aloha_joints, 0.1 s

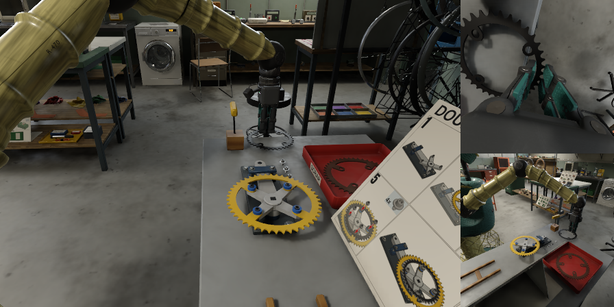R joints 125 -8 -26 70 29 -63 29, 923 -325 904, 0 0 -100, 79 61 0, 16. Torso joints 506. Base. Camera 75 -714 1312, 74 47 -48, 53 -85 0
[2.187, -0.145, -0.456, 1.215, 0.506, -1.100, 0.503, 0.15, 0.506, 0.000, 0.000, 0.000]

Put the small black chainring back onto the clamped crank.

[2.213, -0.145, -0.460, 1.207, 0.495, -1.133, 0.510, 0.00, 0.506, 0.000, 0.000, 0.000]
